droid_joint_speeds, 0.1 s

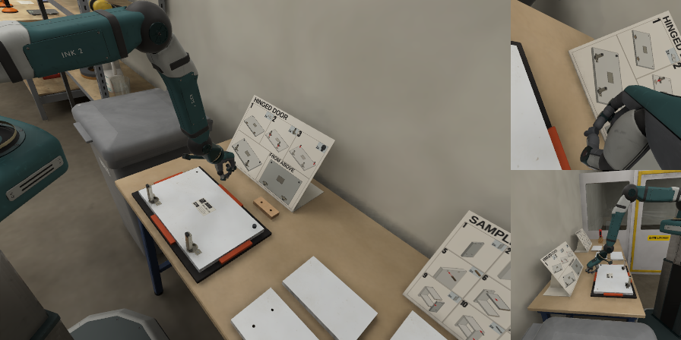R joints 31 75 91 -28 -24, 564 -303 870, -2 -27 -96, 98 -21 4, 3, tips 18 34 106, 18 58 107, 6 45 64. Torso joints 868. Base. Camera -227 -545 1562, 77 14 -62, 26 -96 10

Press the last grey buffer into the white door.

[-0.38, -0.05, 0.24, -0.23, -0.06, 0.98, 0.000, 0.000, 0.000, 0.000, 0.000, 0.000, 0.000, 0.000, 0.000, 0.000, 0.000, 0.000, 0.00]
